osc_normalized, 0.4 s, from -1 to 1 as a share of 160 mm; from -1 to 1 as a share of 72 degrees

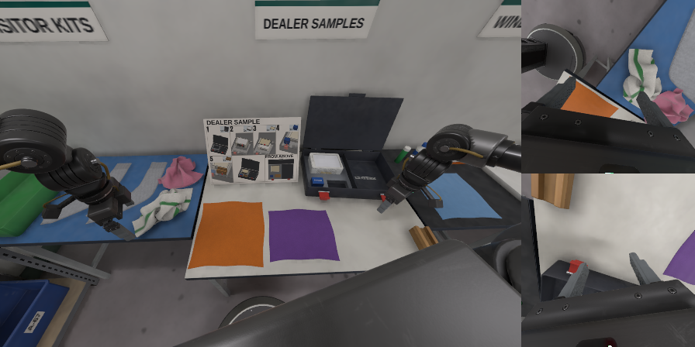R 320 -578 106, 0 0 -100, -24 97 0, 74. L 469 269 202, 0 0 -100, 99 17 0, 110. Base. Head -17 48. Camera 125 -24 668, 64 -20 -74, -29 -96 0

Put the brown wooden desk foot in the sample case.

[-0.554, -0.392, -0.010, 0.000, -0.003, -0.315, -0.35, 0.000, 0.000, 0.000, 0.000, 0.000, 0.000, -1.00, 0.000, 0.000, 0.000, 0.000, 0.000]
